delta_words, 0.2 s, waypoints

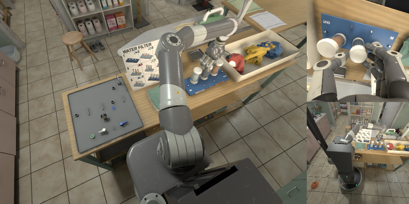R 386 735 722, 0 100 0, -82 0 -57, 53, tips 0 -37 176, 30 27 177, 0 39 178, -30 26 177. Base. Head -26 60. Camera 895, 0 87 50, 100 0 0

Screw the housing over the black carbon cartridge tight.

R near 2 tipaway 0 open 2t500498500i500502500m500502500r500502500 B500500500
